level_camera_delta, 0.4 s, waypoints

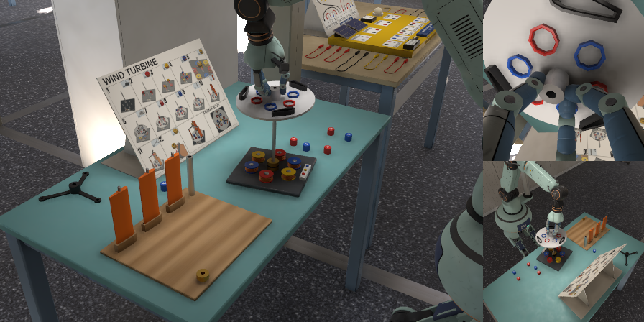R 68 465 1157, 17 94 30, -99 16 5, 14, tips 0 -30 155, 7 5 146, -2 6 145. Base. Camera 713, 0 50 86, 100 0 0

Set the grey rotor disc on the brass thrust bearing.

R501509500500500500486t500515497i495497496m497494499
